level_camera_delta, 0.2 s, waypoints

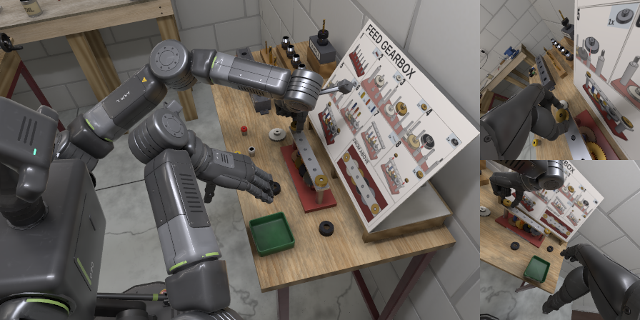R -64 571 423, 0 100 0, 99 0 14, 96, tips 15 -12 123, 21 106 124, 4 106 125, -13 107 122, -28 104 102. L 86 672 718, 0 100 1, 15 1 -99, 13, tips 16 -27 124, 15 -65 125, 7 -45 63, -10 -43 56, -22 -42 51. Base. Camera 782, -8 74 66, 99 10 0

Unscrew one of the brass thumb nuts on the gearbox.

R500500500500500500500 L500499500500500500487t500488497i502515496m500500500r500500500l501501501 B500500500
